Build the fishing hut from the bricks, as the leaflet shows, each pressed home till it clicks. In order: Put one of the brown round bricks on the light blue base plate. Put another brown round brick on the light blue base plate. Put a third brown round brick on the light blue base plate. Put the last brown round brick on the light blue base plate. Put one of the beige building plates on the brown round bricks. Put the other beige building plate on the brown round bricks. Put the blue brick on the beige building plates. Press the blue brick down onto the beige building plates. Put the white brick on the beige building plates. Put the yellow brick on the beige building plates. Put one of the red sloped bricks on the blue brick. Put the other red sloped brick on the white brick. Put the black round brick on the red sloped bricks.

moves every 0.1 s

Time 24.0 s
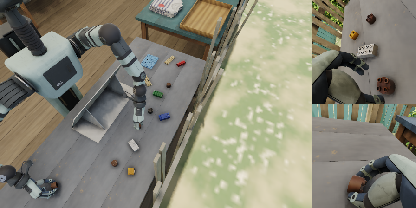C559 R380729274552581527545500411026t512520604i520558606m506558605r492535548e290694325 L478721355500600500505500600050t512492604i520429605m505429605r492466555e453618409

R502496502493500514500
R502498503492500517500
R502498503491500517500r500501499
R503498502491500517500
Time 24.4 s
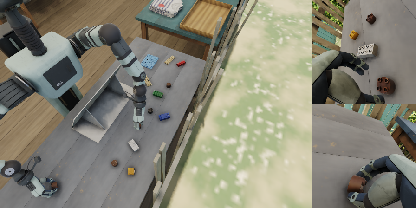C559 R380729274532593517545500411026t513520604i520558606m506559605r492536547e291687316 L478721355500600500505500600050t512492604i520429605m505429605r492466555e453618409

R503498503492500517500
R503498503492500517500e518471465
R502498502492500516500
R503498502491500516500
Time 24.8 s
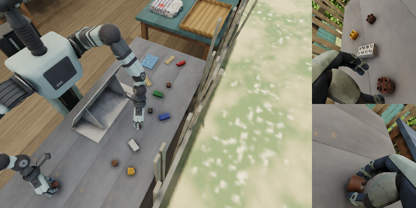C559 R381729274509599505545501411026t513520604i520558606m506559605r492536547e298675303 L478721355500600500505500600050t512492604i520429605m505429605r492466555e453618409

R503498502491500516500
R502498502492500516500
R501498502492500517500
R502498502492500517500
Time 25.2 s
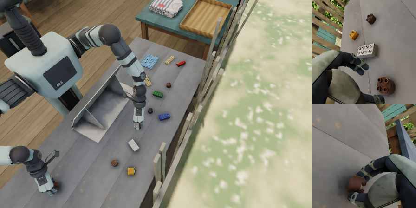C559 R381729274485599493545500411026t513520604i520558606m506559605r492536547e320646288 L478721355500600500505500600050t512492604i520429605m505429605r492466555e453618409

R503499503492500516500
R503500503492500516500e582471502
R503500503492500516500e583477511
R503499503491500516500e578486517
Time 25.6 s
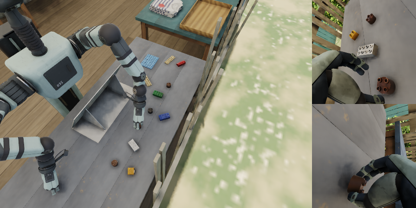C559 R381729274463591482545501411026t513520604i520558606m506559605r492536547e354632288 L478721355500600500505500600050t512492604i520429605m505429605r492466555e453618409

R503499503491500517500e572495522
R502499503492500517500e563501525
R502501502494500513500e547504522
R501505502e529505515
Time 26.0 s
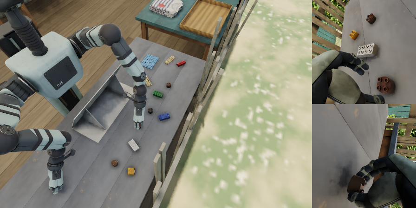C559 R382729275445579473545501411026t513520604i520558606m506559605r492536547e380631297 L478721355500600500505500600050t512492604i520429605m505429605r492466555e453617409

R500507501499500501500e515505508
R499506500e510504506
R499504501
hold
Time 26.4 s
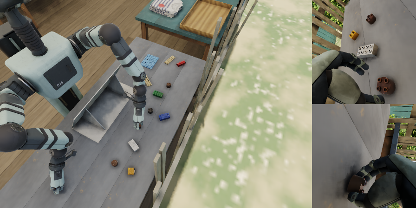C559 R382732275445579473545500411026t513520604i520558606m506559605r492536547e385632300 L478721355500600500505500600050t512492604i520429605m505429605r492466555e453617409

hold
Rt503517495
hold
Rt501509498i499495499m500496499
Rt499500500i500499500m500500501e505499504
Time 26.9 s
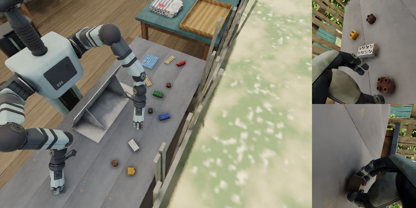C559 R382732275446579473545500411026t514520604i520559606m506558605r492536547e385633300 L478721355500600500505500600050t512492604i520429605m505429605r492466555e453617409

Rt499499500i500501500m500501500
hold
R500500501t500500499i500501500m500501499
Rt500499500i500501500m500502500
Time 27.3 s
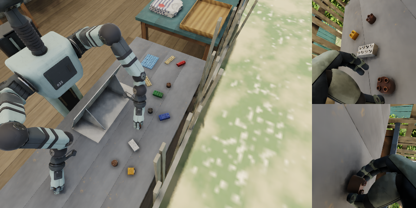C559 R382732275445579473545500411030t513518604i520560606m506560605r492536547e386632301 L478721355500600500505500600050t512492604i520429605m505429605r492466555e453617409

Rt500496500i500505500m500505500
Rt500492500i500508500m500508500r500499504
Rt500491500i500510499m500509499r500498505
Rr500498506
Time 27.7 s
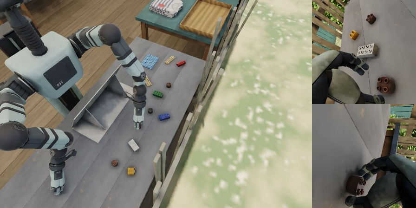C559 R382732275445579473545500411043t513511604i520567606m506567605r492535550e386632301 L478721355500600500505500600050t512492604i520429605m505429605r492466555e453617409

Ri500503500m500503500r500499505
Ri500501500
Rr500500502
hold
Rr500500501
